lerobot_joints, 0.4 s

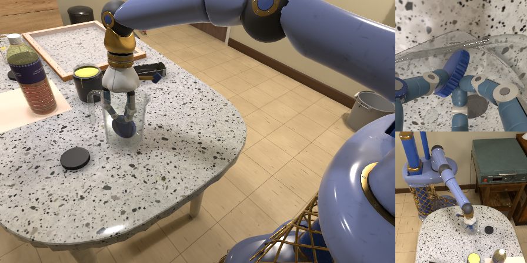R joints 82 76 30 39 -19 73 -103, 296 -586 87, 16 12 -98, 79 58 20, 10, tips 0 -25 146, 7 3 146, -6 1 146. Torso joints 530. Camera 508 -92 530, -53 -51 -68, -75 66 9
{"j1.pos": 81.7, "j2.pos": 75.8, "j3.pos": 30.0, "j4.pos": 38.8, "j5.pos": -19.0, "j6.pos": 72.5, "j7.pos": -102.7, "grip.pos": 7, "thumb_x.pos": 0.0, "thumb_y.pos": -25.3, "thumb_z.pos": 146.2, "index_x.pos": 6.8, "index_y.pos": 2.8, "index_z.pos": 145.8, "middle_x.pos": -5.9, "middle_y.pos": 1.5, "middle_z.pos": 146.4, "t1.pos": 530.4}

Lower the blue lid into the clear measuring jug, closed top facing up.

{"j1.pos": 79.4, "j2.pos": 72.7, "j3.pos": 25.9, "j4.pos": 44.8, "j5.pos": -22.9, "j6.pos": 67.3, "j7.pos": -98.0, "grip.pos": 9, "thumb_x.pos": 0.0, "thumb_y.pos": -32.1, "thumb_z.pos": 146.7, "index_x.pos": 4.8, "index_y.pos": 4.1, "index_z.pos": 144.8, "middle_x.pos": -4.7, "middle_y.pos": 3.4, "middle_z.pos": 146.5, "t1.pos": 530.4}
